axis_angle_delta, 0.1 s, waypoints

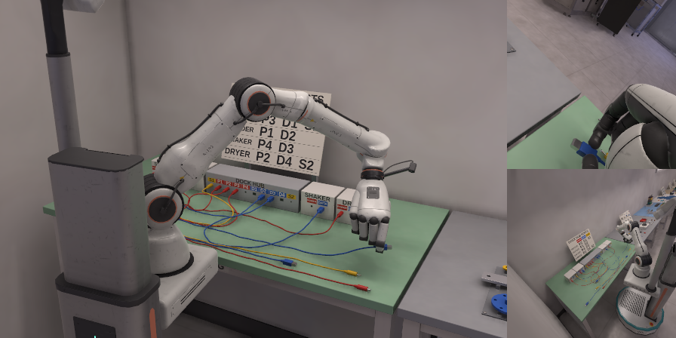R 368 -524 66, 1 -6 -100, -99 -17 0, 1, tips 24 50 154, 26 82 157, 10 64 89, -14 61 80, -31 59 73. Base. Camera -1066 -736 831, 87 36 -35, 38 -92 -1

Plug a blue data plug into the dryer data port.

position: 0.7 0.7 1.1; rotation: -0.16 0.04 0.99 5.5; gripper: 0.0; thumb: 0.3 2.4 -1.3; index: 0.5 -2.3 -1.4; middle: 0.0 0.0 0.0; ring: 0.0 0.0 0.0; little: 0.1 -0.1 0.1
base: 0.0 0.0 0.0
